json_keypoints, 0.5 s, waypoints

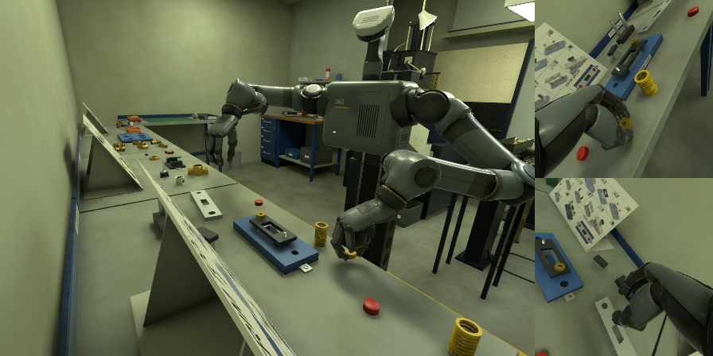R 563 -177 1037, 1 1 -100, 96 27 1, 32, tips 17 22 124, 26 71 125, 6 71 124, -13 40 67. L 496 235 890, -1 1 -100, -78 62 1, 18, tips 17 -30 123, 25 -66 124, 6 -65 124, -13 -41 58. Base. Camera 998 480 1232, -65 -69 -31, -73 68 2
{"right": {"points": [562.7, -177.7, 1157.2, 538.5, -184.0, 1037.0, 588.4, -170.1, 1037.4], "thumb": [16.9, 22.3, 123.7], "index": [25.7, 70.7, 124.5], "middle": [5.6, 70.6, 124.4], "ring": [-13.1, 40.1, 66.6]}, "left": {"points": [497.3, 234.5, 1010.3, 481.3, 247.2, 890.6, 511.4, 223.4, 890.2], "thumb": [16.9, -30.2, 122.9], "index": [25.2, -65.7, 124.1], "middle": [5.6, -64.6, 124.2], "ring": [-13.4, -41.3, 57.7]}, "base": [0.0, 0.0, 0.000]}

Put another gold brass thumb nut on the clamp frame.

{"right": {"points": [562.8, -178.0, 1157.0, 538.7, -184.2, 1036.9, 588.5, -170.4, 1037.2], "thumb": [17.0, 22.2, 123.7], "index": [25.4, 70.7, 124.7], "middle": [5.6, 70.8, 124.4], "ring": [-13.1, 40.1, 66.7]}, "left": {"points": [548.2, 161.4, 1054.5, 537.5, 167.8, 934.6, 557.6, 156.2, 934.5], "thumb": [17.2, -36.0, 121.5], "index": [25.3, -62.0, 123.4], "middle": [5.6, -60.8, 123.0], "ring": [-13.3, -41.3, 57.6]}}
